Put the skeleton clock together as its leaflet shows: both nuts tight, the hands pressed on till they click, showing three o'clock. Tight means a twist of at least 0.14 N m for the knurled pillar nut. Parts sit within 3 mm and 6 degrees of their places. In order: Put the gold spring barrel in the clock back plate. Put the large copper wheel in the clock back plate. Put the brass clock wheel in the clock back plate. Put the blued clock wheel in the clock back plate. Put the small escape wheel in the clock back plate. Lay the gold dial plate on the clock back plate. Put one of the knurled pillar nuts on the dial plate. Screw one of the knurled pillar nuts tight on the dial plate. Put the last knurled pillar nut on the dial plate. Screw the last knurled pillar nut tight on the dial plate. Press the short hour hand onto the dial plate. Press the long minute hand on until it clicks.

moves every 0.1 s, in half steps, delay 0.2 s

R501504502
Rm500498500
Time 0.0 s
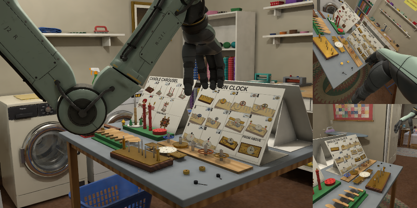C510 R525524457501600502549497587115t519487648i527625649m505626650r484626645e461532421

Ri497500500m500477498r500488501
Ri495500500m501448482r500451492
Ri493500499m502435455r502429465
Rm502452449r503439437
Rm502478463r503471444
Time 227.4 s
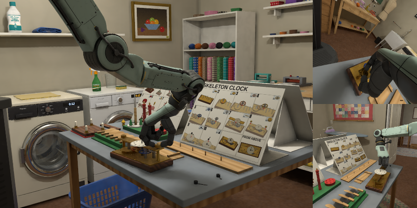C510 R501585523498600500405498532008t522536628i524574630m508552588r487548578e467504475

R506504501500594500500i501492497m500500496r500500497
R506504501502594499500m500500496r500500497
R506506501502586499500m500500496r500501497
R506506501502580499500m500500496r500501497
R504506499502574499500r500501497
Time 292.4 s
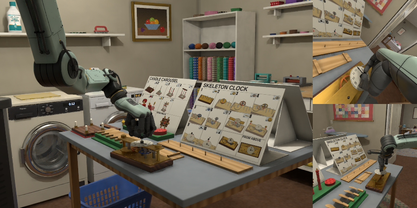C510 R481581542510599495587489453000t522541629i525567631m508553579r487550570e433513474

R501510504
R501510504
hold
hold
hold
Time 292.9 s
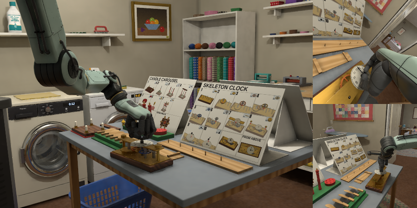C510 R481583542510599495587489453000t522541629i524567631m508553579r487550571e433513475

hold
hold
R502506506
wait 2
R501508504
R499510506
R499512506
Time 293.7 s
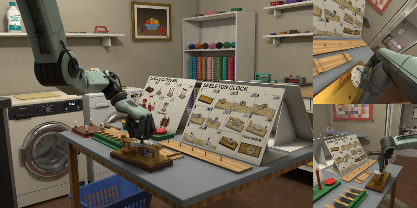C510 R481583542510599495587489453000t522542629i524567631m508553579r487550571e433513475

R501512504i501496498
R501512504i501495498
R501512504t501505498i501494498m500501498r500501498
Ri501494497
Rt501506498i501493497m500501497r500501498
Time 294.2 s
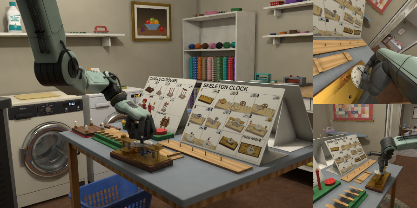C510 R481584542510599496587489453000t522542628i525568631m508553579r487550571e433513475

hold
Ri501492497r500501499
Rt502507497
R501506504
R499502506
R499500506
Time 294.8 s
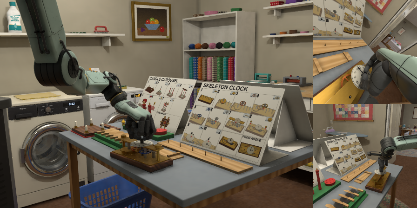C510 R481583542510599496587489453000t522542629i524568631m508554576r487552568e433513475

R501498504
R501498504
hold
Rt500505498i501493496
Rt500503499i501495497
